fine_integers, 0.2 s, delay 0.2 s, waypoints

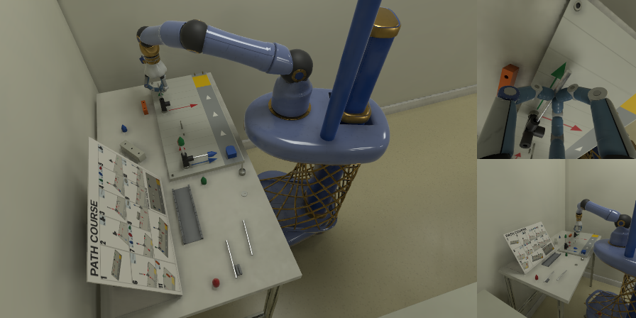R 609 -186 51, -1 0 -100, -94 -33 1, 1, tips 0 -13 132, 6 4 132, -4 4 132. Base. Camera 207 883 868, 4 -64 -77, -100 -5 -1
60874,-18615,5083,25597,-18176,-100,101,0,-1251,13192,632,400,13222,-371,409,13244,0,0,0

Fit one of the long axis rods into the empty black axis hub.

61065,-18407,5083,25622,-18136,52,1252,0,432,11891,-1616,-878,10811,1735,-977,10835,-35,50,1
